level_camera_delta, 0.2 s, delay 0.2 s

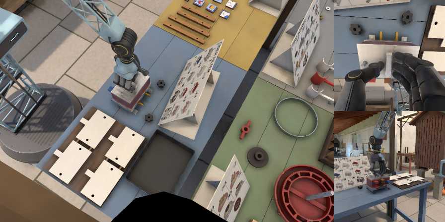R -142 1087 640, -2 100 -4, -52 -4 -85, 19, tips 0 -24 175, 30 20 178, 0 18 178, -30 21 178. Base. Camera 1222, 3 91 41, 100 -3 0

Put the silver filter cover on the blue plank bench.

R500501500500500500481t500506501i500494501m500497500r500494501 B500500500
